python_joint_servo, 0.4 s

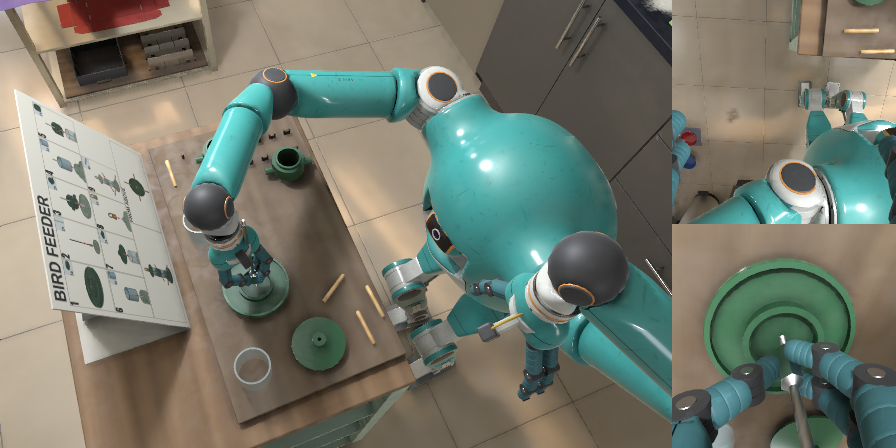R joints 119 44 -66 75 108 -100 -136, 537 -40 68, -17 14 -97, -95 -30 12, 1, tips 0 -10 145, 12 8 146, -12 8 147. L joints 38 135 42 103 -28 115 -37, 262 264 314, 0 0 -100, 0 -100 0, 126, tips 0 75 145, 12 -74 147, -12 -74 147. Torso joints 378. Base. Camera 597 357 1019, -23 -41 -88, -93 37 7
right.servo_j([2.081, 0.776, -1.157, 1.315, 1.887, -1.745, -2.371])
right.gripper.move(0.001)
right.move_thumb(0.000, -0.010, 0.145)
right.move_index(0.012, 0.008, 0.146)
right.move_middle(-0.012, 0.008, 0.147)
left.servo_j([0.663, 2.356, 0.728, 1.801, -0.491, 2.015, -0.641])
left.gripper.move(0.126)
left.move_thumb(0.000, 0.075, 0.145)
left.move_index(0.012, -0.074, 0.147)
left.move_middle(-0.012, -0.074, 0.147)
torso.move(0.378)
base.move(0.000, 0.000, 0.000)

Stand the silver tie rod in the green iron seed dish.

right.servo_j([2.078, 0.772, -1.164, 1.322, 1.879, -1.746, -2.362])
right.gripper.move(0.000)
right.move_thumb(0.000, 0.005, 0.138)
right.move_index(0.012, -0.003, 0.142)
right.move_middle(-0.012, -0.002, 0.142)
